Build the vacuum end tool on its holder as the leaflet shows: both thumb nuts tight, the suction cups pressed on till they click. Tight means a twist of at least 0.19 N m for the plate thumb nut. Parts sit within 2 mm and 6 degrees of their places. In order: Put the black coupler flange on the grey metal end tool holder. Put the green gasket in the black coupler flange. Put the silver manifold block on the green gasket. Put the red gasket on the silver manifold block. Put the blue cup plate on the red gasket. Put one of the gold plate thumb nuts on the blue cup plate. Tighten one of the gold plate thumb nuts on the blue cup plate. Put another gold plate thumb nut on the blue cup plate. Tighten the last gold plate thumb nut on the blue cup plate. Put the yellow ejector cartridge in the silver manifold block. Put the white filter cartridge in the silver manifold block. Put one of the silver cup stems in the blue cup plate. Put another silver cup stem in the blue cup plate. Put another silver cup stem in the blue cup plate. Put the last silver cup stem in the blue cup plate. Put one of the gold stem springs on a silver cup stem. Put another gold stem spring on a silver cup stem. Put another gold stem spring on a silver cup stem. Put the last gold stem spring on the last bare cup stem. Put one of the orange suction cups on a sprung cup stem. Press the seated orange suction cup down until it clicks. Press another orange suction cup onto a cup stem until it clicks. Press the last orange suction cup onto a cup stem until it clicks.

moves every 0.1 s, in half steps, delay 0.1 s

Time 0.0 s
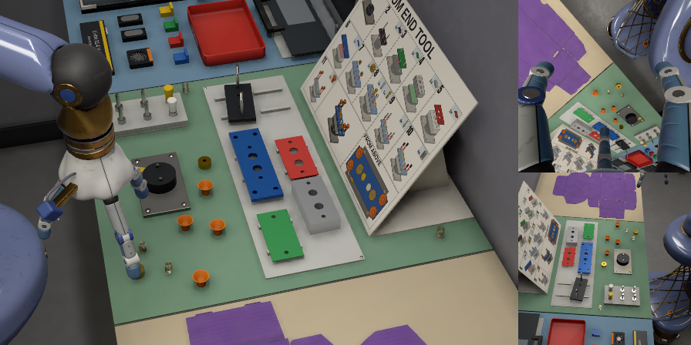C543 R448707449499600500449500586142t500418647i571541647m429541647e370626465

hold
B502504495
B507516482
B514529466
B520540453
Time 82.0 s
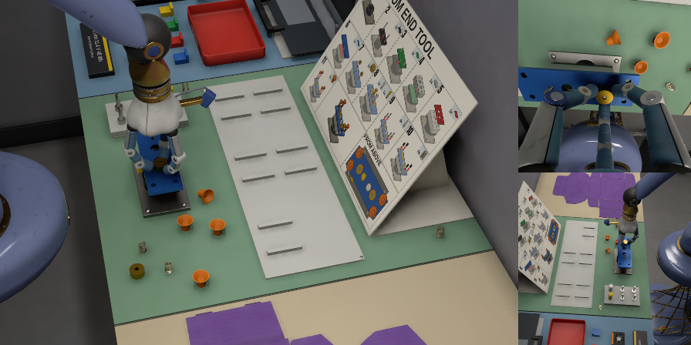C543 R458745523500600500488500401023t500481646i517510646m483509646e401629501

R500500500501398501500t500497500i502501500
R499500499501398501500t500498500m498501500
R499500499500398500500t500498500i502501500m498501500
R500500500500398500500i502501500
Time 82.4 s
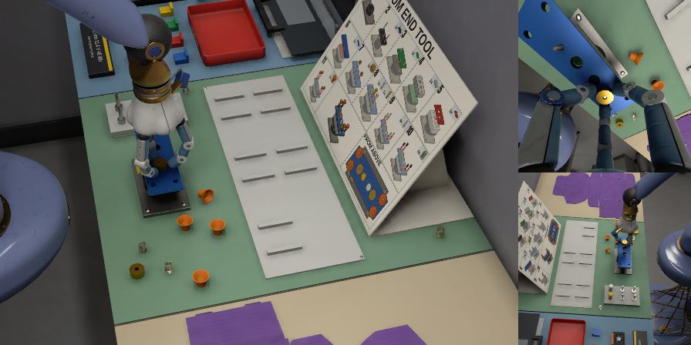C543 R457746523500600500563500422028t500478646i519510646m481511646e401629500

R500500500501398501500t500499500
R500500500501396501500i501501500
R500498500501396499500
R501498501501398499500m499500500e505500486
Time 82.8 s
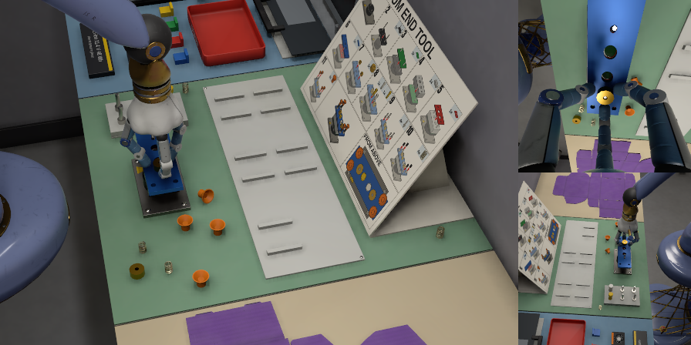C543 R458746523500600500600500491031t500477646i520511646m480512646e402629499

R501500499500398500500
R501500499500398500500
R500500500500398500500
R500500500500398500500
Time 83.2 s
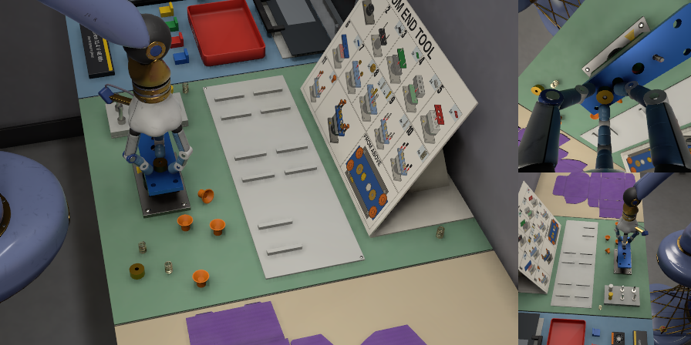C543 R458745523500600501576500565031t500477646i521512646m479512646e403629496

R500500500501398501500
R500500500501398501500
R500500500500398500500
R500500500500398500500
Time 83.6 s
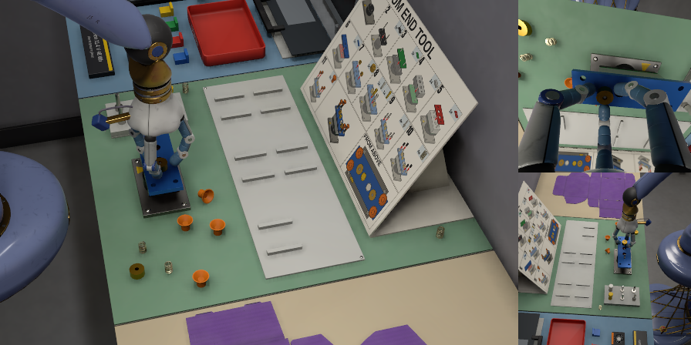C543 R458746523499600501507499600031t500477646i521512646m479512646e404630494

R500500500500396500500
R500500500500398500500
R499500501501398499500
R499500501501398499500e506506476
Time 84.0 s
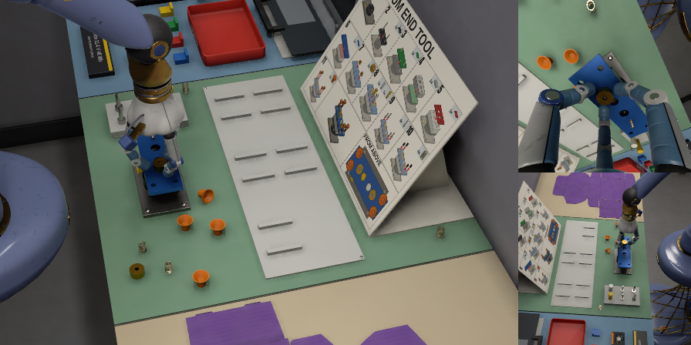C543 R458746523499600500427499568031t500477646i521512646m479512646e405630491

R500500500500396500500
R501500499500406500500
R500498500500442500500
R499500499500482500500
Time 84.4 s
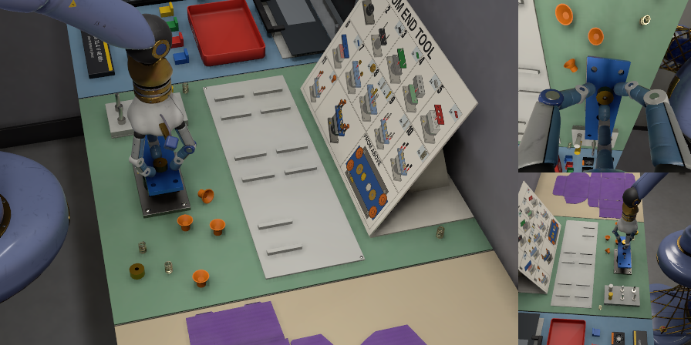C543 R458746523499600499401499512031t500477646i521512646m479512646e407632486

R500500500
Rt500502500i498499500m502499500
Rt500504500i496498500m504498500
hold
Rt500504500i496498500m504498500
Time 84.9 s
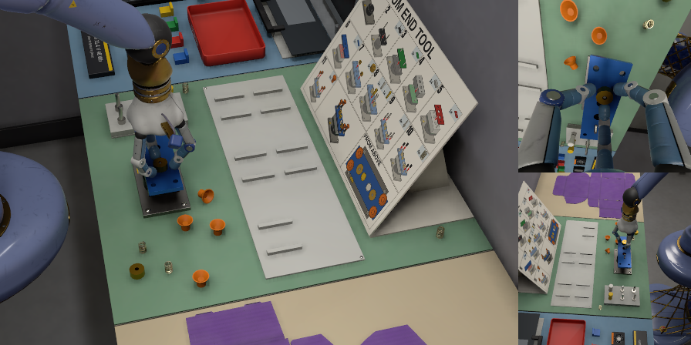C543 R457746523499600499400499508028t500478646i519511646m480511646e407632486

Rt500504500i496498500m504498500
Rt500502500i497498499m503498499
Rt500505497i492496496m508496496
Rt500508496i489494494m511494494
R500500500500508500500
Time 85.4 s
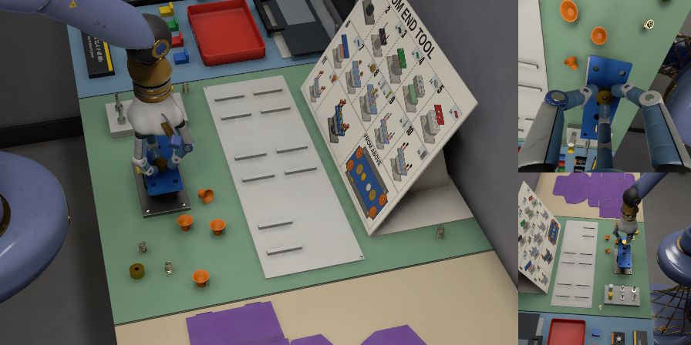C543 R457746523499600499400499509021t500481646i516509646m484509646e407632486

R500498500500546500500
R500498500500586500500
R500498500500604500500m510493494
R500498500500608500500t500509496i487494494m511492494
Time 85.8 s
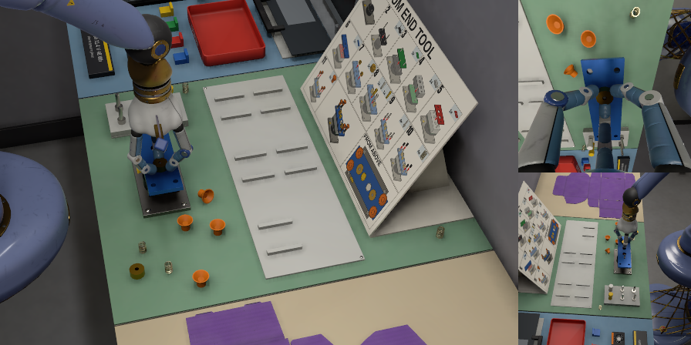C543 R457746523499600500410499543019t500482646i516508646m485509646e406631488

R500498500500608500500t500510495i486493492m513491492
R500498500499608501500i485493492
R500498500499606501500
R500496500500608500500t500510495
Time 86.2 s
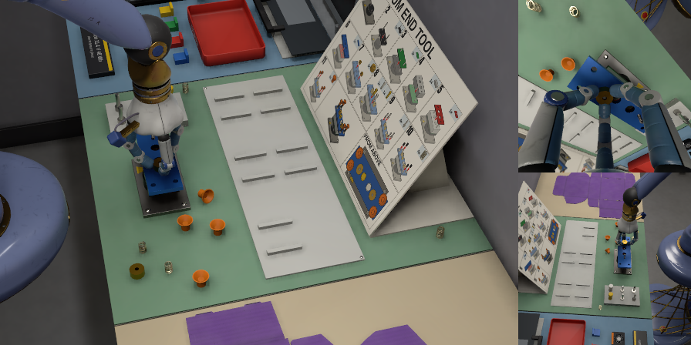C543 R458746523499600500471499596019t500483646i515508646m485509646e404630493

R500496500499608499500i485494492
R500498500499610501500
R501498499500610500500
R500498497500606500500
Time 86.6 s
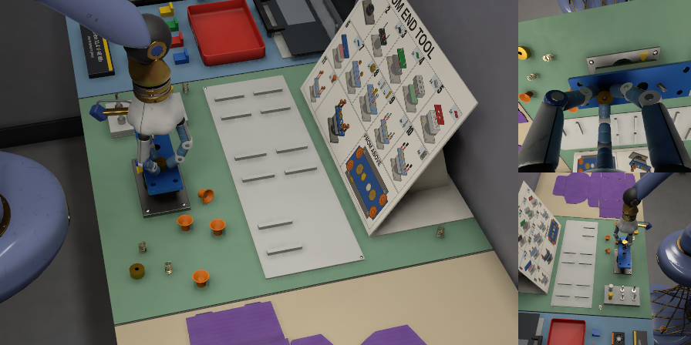C543 R458746523499600501552500585018t500483645i515508646m485509646e403630496

R499498499500608500500
R501498499500610500500
R501498499500608500500
R500498500497608500500
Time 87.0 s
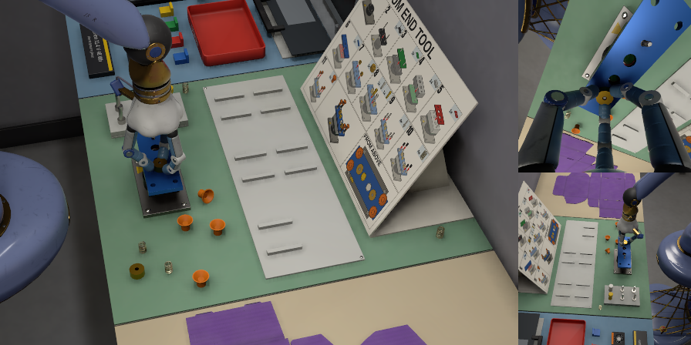C543 R458746523500600501598500519018t500483645i515508646m485509646e402629498

R500496500497608500500
R500496500500608500500
R499496499500608500500
R500498497500608500500
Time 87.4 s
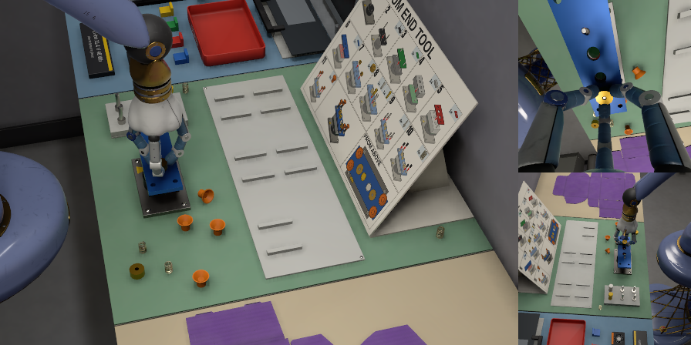C543 R458746523500600500580500440018t500482645i515508645m485508645e402629500

R501496499499608499500i485495493m512491493
R500496500499608499500
R500496500500608500500
R500496500500608500500
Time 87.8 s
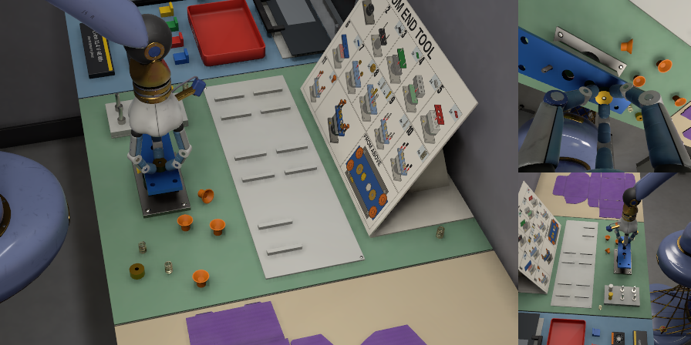C543 R458746523500600500508500400018t500482646i515508645m484508646e401629501

R500498500500606500500
R500498500500600500500e500498497
R500498500499562501500m514492492
hold
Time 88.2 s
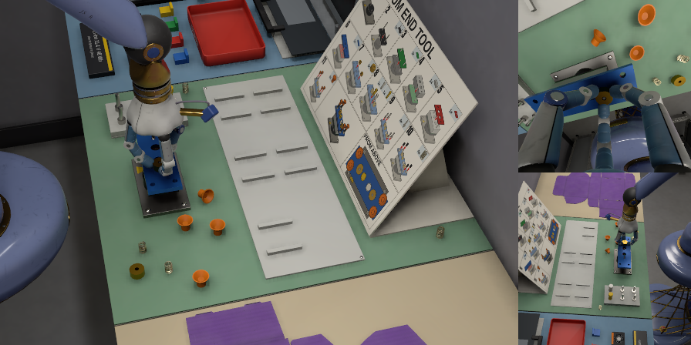C543 R457746523499600500430499429018t500482645i514508645m484508646e401629502

Rt500509496i489496494m512493493
R500496500t500506497i491498496m509494495
Rt500505498i493498497m507495496
R500498500500492500500t500502499i498499499m503498499
R500500500500476500500t500499500i500499500m501500500
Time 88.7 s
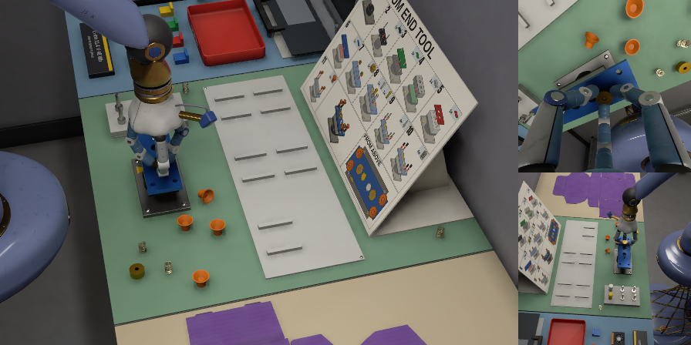C543 R457746523499600499427499431019t500482645i514509646m484508646e401629502

R500500500501442499500t500499500i501500500m499501500
R499498499501410499500t500498500i501500500
R499500499500396500500t500498500i502501500m499502500
R500500500500394500500t500498500m499501500
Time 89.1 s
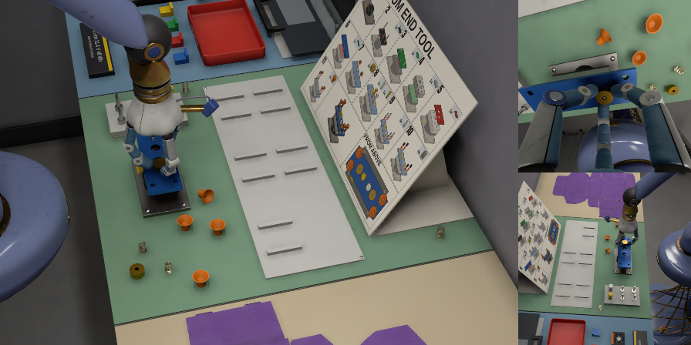C543 R457746523500600500463500407023t500481646i516510646m482509646e401629501

R500500500500394500500i502501500
R499500499500394500500t500499500i502501500m498501500
R500500500501394501500t500498500i503501500m498502500
R500500500501394501500
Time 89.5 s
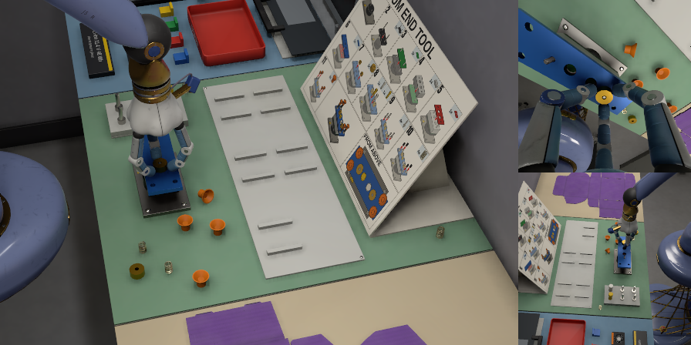C543 R457746523500600499542499409026t500479646i518511646m481510646e401629500

R500500500500394500500t500498501
R500500500501394499500
R500500500501394501500
R500498500500392500500
